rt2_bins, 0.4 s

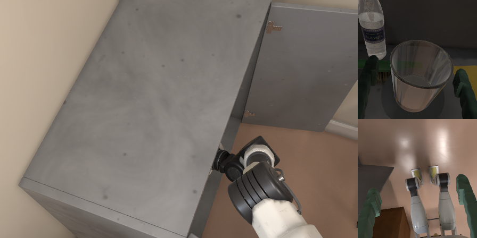R 448 29 526, -7 1 -100, 0 -100 -1, 124. L 577 845 155, 16 90 -40, 99 -17 0, 124. Camera 90 619 1413, 41 17 -90, 35 -94 -2

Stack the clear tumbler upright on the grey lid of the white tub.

0 128 128 128 128 128 128 0 127 118 130 128 128 128 1
